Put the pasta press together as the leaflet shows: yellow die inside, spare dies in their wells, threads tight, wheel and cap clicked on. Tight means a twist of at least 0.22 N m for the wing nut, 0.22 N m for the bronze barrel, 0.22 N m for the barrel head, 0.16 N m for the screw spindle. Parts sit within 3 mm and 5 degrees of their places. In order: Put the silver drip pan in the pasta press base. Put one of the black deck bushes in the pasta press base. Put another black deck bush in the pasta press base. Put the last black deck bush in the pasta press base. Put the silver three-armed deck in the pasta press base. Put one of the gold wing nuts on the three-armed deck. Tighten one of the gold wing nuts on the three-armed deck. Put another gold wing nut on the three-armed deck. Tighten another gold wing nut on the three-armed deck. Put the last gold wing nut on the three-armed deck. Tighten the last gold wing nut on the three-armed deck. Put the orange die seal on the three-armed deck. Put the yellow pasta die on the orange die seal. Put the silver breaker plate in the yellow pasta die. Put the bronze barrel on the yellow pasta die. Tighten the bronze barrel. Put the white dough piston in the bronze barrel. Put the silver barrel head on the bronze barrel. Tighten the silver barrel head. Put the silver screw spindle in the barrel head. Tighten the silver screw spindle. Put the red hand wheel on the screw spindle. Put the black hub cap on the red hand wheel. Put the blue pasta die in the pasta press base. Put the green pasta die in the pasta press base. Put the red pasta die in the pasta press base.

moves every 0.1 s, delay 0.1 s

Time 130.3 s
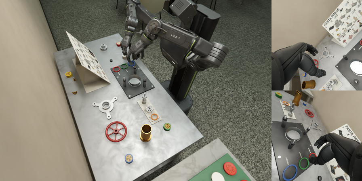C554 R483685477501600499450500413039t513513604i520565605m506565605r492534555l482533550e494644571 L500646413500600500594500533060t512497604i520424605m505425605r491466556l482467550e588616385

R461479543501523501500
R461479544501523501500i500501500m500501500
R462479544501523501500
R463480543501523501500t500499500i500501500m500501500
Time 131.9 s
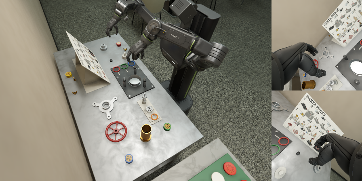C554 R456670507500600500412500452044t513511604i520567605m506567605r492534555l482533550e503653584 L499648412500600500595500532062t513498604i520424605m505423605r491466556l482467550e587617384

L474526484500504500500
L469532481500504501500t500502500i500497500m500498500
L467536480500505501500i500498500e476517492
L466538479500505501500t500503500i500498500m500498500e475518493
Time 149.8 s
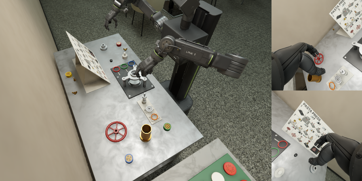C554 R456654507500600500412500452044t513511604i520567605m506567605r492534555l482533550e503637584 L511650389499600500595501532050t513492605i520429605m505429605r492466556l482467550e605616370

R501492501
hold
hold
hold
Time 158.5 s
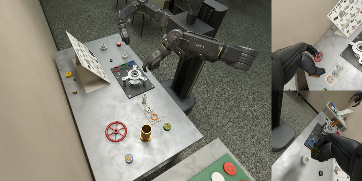C554 R482694514501600501545500411010t513525605i520549606m505547605r491535547l482535543e514654594 L520647394500600500595500532050t513492605i520429605m505429605r492466556l482467550e613613375

R518487453499478500500
R517489453500478500500
R516491454500478500500m499496498e466481456
R515493453499478500500e468482452
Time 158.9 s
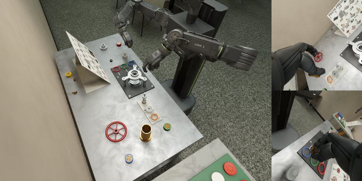C554 R487691499501600501565500424010t513526605i521549606m506547605r492536547l482535543e502648583 L520647394500600500595500532050t513492605i520429605m505429605r492466556l482467550e613612375

R514495453499478500500e470483449
R514497454499478500500
R515499455499478500500
R515501455499478500500
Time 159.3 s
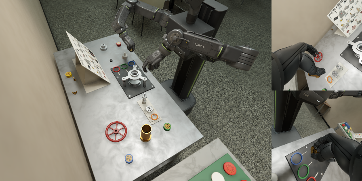C554 R490689484501600501582500442010t513526605i521549606m505547605r492536547l482535543e492642567 L520647394500600500595500532050t513492605i520429605m505429605r492466556l482467550e613613375

R514501455500478500500
R514502455500478500500e485495439
R514504456500478500500e489497440
R513509462499481500500e493500447
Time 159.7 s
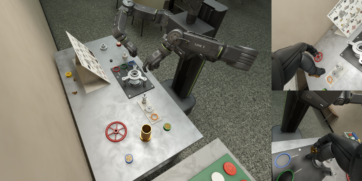C554 R495690470501600501593500464010t513526605i521549606m505547605r492536547l482535543e485641550 L520647394500600500595500532050t513492605i520429605m505429605r492466556l482467550e613613375

R511516470499485500500e496501457
R507520481499491500500e498500471
R504521491e499501483
R502515498
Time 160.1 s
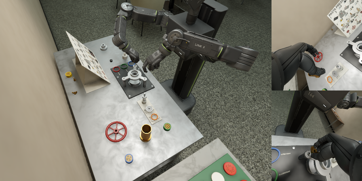C554 R497695460501600501598499479010t513526605i521549606m505547605r492536547l482535543e483641535 L521647394500600500595500532050t513492605i520429605m505429605r492466556l482467550e613613375

hold
hold
Ri497488495
hold
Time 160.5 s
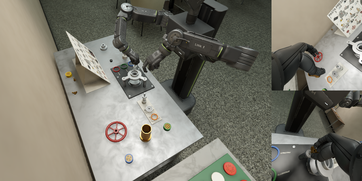C554 R498698460501600501598499480010t513526605i521549606m505547605r492536547l482535543e483641533 L521647394500600500595500532050t513492605i520429605m505429605r492466556l482467550e614613375

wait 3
R500500501
hold
hold
R500500502m500497499
R501501502
R501503502
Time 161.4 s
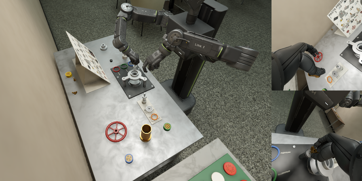C554 R497698460501600501598499480009t513526605i521549605m505547605r492536547l482535543e483641533 L521647394500600500595500532050t513492605i520429605m505429605r492466556l482467550e613613375

R502505501
R501505501
R501505500
R501505500
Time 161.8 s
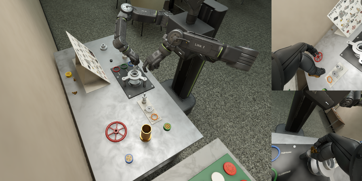C554 R498699460501600501598499480010t513526605i521549605m505547605r492536547l482535543e483642533 L521647394500600500595500532050t513492605i520429605m505429605r492466556l482467550e613613375

R501504500
R501504501
R501503501
hold
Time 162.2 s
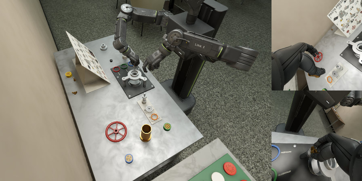C554 R498701460501600501598499480010t513526605i521549605m505547605r492536547l482535543e482643533 L521647394500600500595500532050t513492605i520429605m505429605r492466556l482467550e613613375

R501502501
R501499501
hold
hold
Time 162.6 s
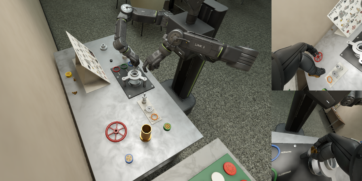C554 R498701460501600501598499480009t513526605i521548605m505547605r492536547l482535543e482643533 L521647394500600500595500532050t513492605i520429605m505429605r492466556l482467550e613613375

hold
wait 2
Rt501516495i497492497m500494497
R500500501
R500501501
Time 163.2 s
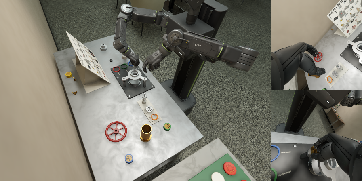C554 R498701460501600501598499480010t513526605i521549605m505547605r492536547l482535543e482643533 L521647394500600500595500532050t513492605i520429605m505429605r492466556l482467550e613613375

hold
R501502501
hold
R501501501
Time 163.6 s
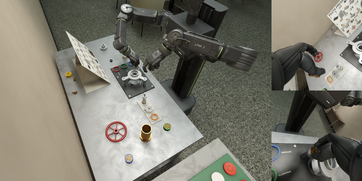C554 R498701460501600501598499480010t513526605i520549605m505547605r492536547l482535543e482643533 L521647394500600500595500532050t513492605i520429605m505429605r492466556l482467550e613613375

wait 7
R500501501500501500500
R500501501500504500500
R500500501500509500500
R500500501500516501500
